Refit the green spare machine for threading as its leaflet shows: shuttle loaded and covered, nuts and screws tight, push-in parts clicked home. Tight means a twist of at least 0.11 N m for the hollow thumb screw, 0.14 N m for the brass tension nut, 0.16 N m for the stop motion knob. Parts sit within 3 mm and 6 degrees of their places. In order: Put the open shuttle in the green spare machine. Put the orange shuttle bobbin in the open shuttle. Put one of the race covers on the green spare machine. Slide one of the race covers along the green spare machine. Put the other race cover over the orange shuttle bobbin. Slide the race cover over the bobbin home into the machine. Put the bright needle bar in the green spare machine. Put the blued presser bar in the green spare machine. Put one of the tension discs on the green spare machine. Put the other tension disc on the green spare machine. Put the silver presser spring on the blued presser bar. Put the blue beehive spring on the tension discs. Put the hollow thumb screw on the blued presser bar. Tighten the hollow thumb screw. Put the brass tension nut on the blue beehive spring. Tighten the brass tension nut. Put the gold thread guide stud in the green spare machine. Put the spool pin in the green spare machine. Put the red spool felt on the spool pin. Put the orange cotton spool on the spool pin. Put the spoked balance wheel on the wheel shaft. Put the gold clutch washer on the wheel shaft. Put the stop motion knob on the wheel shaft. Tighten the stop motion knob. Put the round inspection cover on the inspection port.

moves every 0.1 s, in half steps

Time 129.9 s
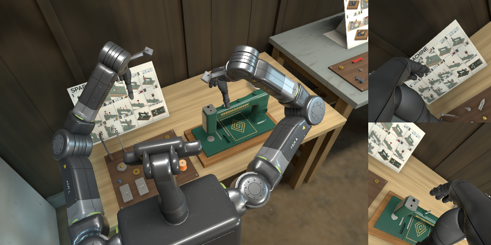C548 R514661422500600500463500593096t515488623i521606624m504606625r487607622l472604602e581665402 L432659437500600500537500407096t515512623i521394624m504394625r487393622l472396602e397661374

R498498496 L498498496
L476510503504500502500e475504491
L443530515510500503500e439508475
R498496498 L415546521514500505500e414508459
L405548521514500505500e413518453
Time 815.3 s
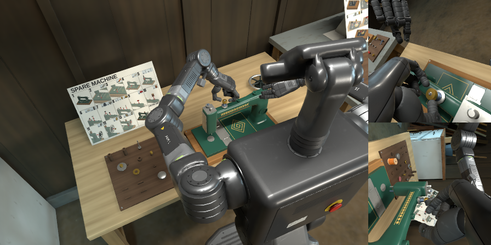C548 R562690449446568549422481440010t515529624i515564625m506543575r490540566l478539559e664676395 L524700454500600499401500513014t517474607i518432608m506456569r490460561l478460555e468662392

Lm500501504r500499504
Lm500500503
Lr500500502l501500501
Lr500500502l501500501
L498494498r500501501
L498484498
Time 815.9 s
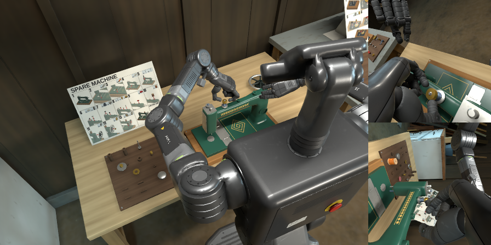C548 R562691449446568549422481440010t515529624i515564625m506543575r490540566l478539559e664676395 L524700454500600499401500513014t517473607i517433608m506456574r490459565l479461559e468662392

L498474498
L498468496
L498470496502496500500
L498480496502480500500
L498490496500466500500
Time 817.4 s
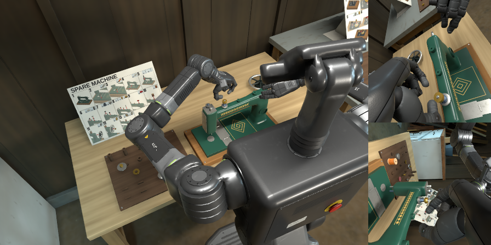C548 R562690449446568549422481440010t515529624i515564625m506543575r490540566l478539559e664676395 L523692453500600500421500439014t517473607i517433608m506456574r490460566l479461559e453663383

L498494496502460500500
L498494496502460500500
L498494496500460500500
L500494496500464500500
L500496496500478500500
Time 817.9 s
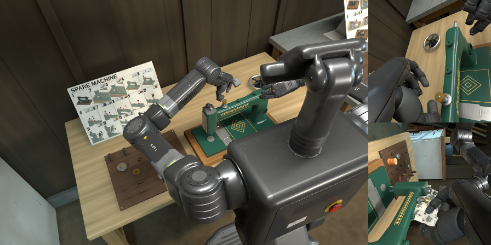C548 R562690449446568549422481440010t515529624i515564625m506543575r490540566l478539559e664676395 L522691453500600500446500416014t517473607i517433608m506456574r490460566l479461559e451663382

hold
hold
hold
Lt500501502i500498504m500500502
Lt501508510i500489513m499498516
Lt501521517i502475517m498483538
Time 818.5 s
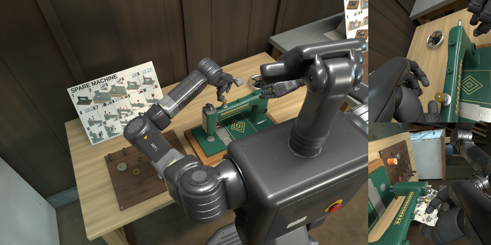C548 R562690449446568549422481440010t515529624i515564625m506543575r490540566l478539559e664676395 L522691453500600500449500414018t517475610i517429613m506457579r490460566l479461559e452663382

Lt500532514i506467511m499451546
Lt498530506i505475503m501442533
Li505488500m502460513
Lt498508499i502496500m501480501
Lm500492500
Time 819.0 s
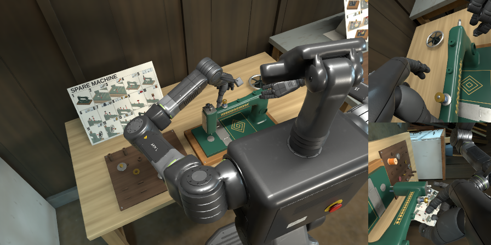C548 R562690449446568549422481440010t515529624i515564625m506543575r490540566l478539559e664676395 L522691453500600500449500414096t516511623i523394624m506399626r490460566l479461559e452663382

hold
hold
Lt500490502i500505501m500507500
Lt500484501i500511500m500511499
Lt500485501m500511500
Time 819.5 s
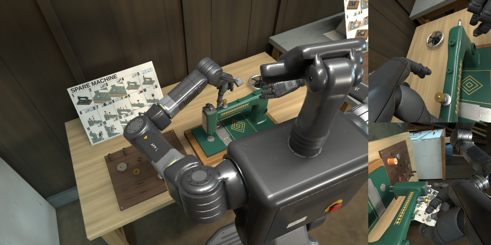C548 R562690449446568549422481440010t515529624i515564625m506543575r490540566l478539559e664676395 L522691453500600500449500414093t515507624i523400626m506398626r490460566l479461559e452663382

Lt499490500i501506499m500511500
Lt499490500i501507499m500512500
Lt500487500i500512500m500512500
Lt500488500i500511500m500512500
Lt500490500i500512500m500512500
